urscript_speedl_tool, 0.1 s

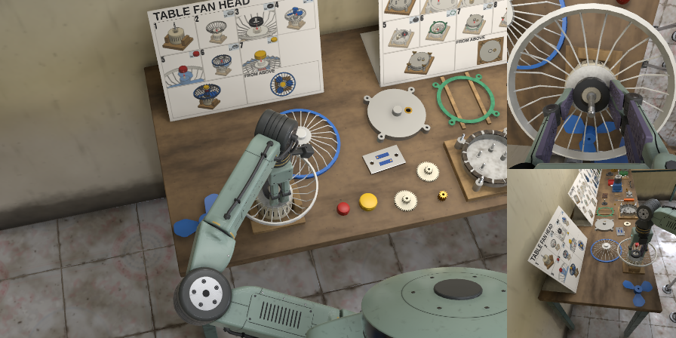R 26 1374 707, 0 100 0, 31 0 -95, 52. Base. Camera 1488, -1 88 48, 100 2 0

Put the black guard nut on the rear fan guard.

speedl(in_tool([-0.005, 0.002, 0.005, 0.01, 0.00, 2.01]), a=5)
rq_move(163)
set_base([0.000, 0.000, 0.00])
